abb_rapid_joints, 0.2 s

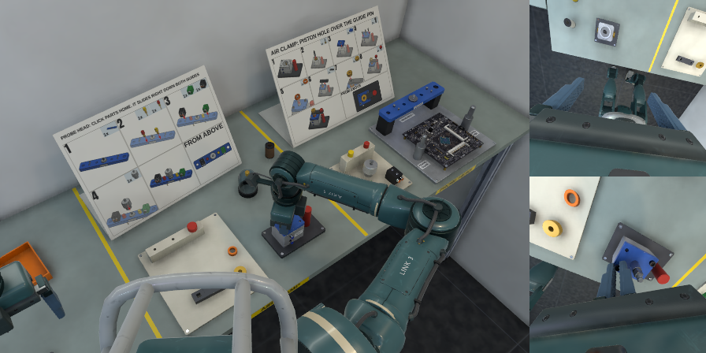R joints 83 75 -88 102 -93 85 166, 424 -408 933, 0 0 -100, 65 -76 0, 8. L joints 125 39 -87 108 -56 104 -106, 354 137 1202, 0 0 -100, 0 -100 0, 110. Torso joints 405. Base. Camera -74 -2 1860, 54 -37 -76, -57 -82 0
T_ROB_R: MoveAbsJ [82.7,75.3,-88.4,101.8,-93.1,85.0,165.8], vmax, fine, tool0;
T_ROB_R: g_MoveTo 8.3;
T_ROB_L: MoveAbsJ [125.0,39.2,-87.5,107.8,-55.8,104.0,-106.3], vmax, fine, tool0;
T_ROB_L: g_MoveTo 110.0;
Set_torso [405.1];
Set_base [0.0,0.0,0.0];

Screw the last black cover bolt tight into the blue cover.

T_ROB_R: g_MoveTo 22.3;
